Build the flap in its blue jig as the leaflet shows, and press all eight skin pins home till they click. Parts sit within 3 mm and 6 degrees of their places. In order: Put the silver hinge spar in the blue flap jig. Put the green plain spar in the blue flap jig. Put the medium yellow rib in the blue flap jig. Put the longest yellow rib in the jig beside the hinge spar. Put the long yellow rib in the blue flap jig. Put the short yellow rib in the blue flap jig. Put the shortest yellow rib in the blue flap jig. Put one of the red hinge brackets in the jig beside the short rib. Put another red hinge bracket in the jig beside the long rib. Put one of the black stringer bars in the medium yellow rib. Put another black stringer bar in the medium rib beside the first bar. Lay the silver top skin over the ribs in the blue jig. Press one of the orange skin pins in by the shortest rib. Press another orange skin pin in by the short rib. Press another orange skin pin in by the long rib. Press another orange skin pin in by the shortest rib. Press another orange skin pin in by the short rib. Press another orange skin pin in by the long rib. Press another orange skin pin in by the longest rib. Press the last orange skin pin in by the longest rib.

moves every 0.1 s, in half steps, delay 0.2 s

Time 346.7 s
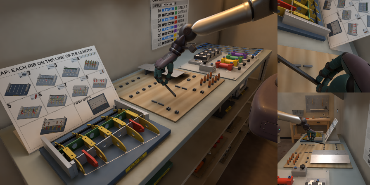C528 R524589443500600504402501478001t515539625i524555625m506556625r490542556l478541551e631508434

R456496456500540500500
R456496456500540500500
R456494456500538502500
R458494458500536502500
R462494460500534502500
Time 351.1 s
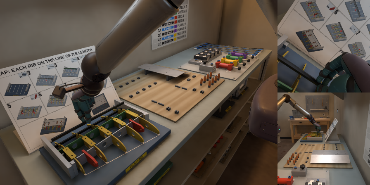C528 R450590377503600502427501569001t514539624i523555625m506556625r490542556l478541551e536481338

R502500500498502498500
R500502500498502494500
R500506500
R500506500
R502508500
R502506500
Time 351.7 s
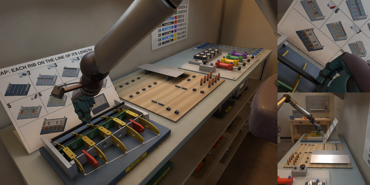C528 R450591377505600501428503569001t514539624i523555625m506556625r490542556l478541551e535482339

R504506500
R504506500
R502508500
R502508500
R502510500
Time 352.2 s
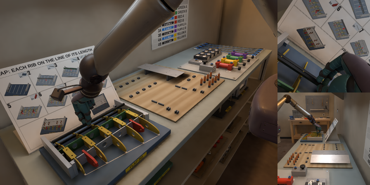C528 R450592377506600501428504569001t514539624i523555625m506556625r490542556l478541551e535483339

R502510500
hold
hold
hold
hold
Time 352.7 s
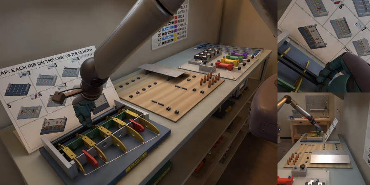C528 R450595377506600501428504569001t514539624i523555625m506556625r490542556l478541551e534484339

R502500502
R502502502500500498500
R502504502
R504506502
R504506500
R504506500
hold
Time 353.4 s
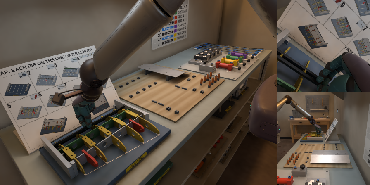C528 R450596377506600501428504569001t514539624i523555625m506556625r490542556l478541551e533485339

R504502500
hold
R504502498
R506502498
hold
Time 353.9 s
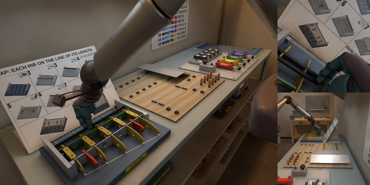C528 R450596377506600501428504569001t514539624i523555625m506556625r490542556l478541551e533486339

R506502498
R504504498
R504506500
R502508500
R502508502
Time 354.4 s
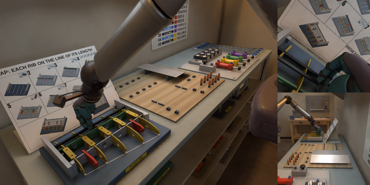C528 R450597377506600501428504569001t514539624i523555625m506555625r490542556l478541551e533486339

R502510502
Rt502512496i500496499m500496499
hold
R504508500
hold
